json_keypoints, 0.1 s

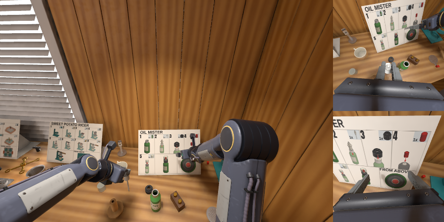R 531 -401 186, 69 -16 -70, -23 -97 0, 110. L 475 -40 290, 41 -51 -76, -78 -63 0, 16. Base. Camera 55 -40 778, 80 -38 -46, -43 -90 0
{"right": {"points": [447.7, -381.6, 270.2, 545.3, -337.9, 185.5, 515.8, -464.5, 185.8]}, "left": {"points": [426.2, 21.1, 381.6, 460.9, -51.0, 290.4, 488.9, -28.5, 290.3]}, "base": [0.0, 0.0, 0.000]}

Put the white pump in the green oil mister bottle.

{"left": {"points": [419.9, -0.4, 390.2, 455.1, -72.1, 299.5, 478.0, -55.3, 299.6]}, "base": [0.1, -0.1, 0.000]}
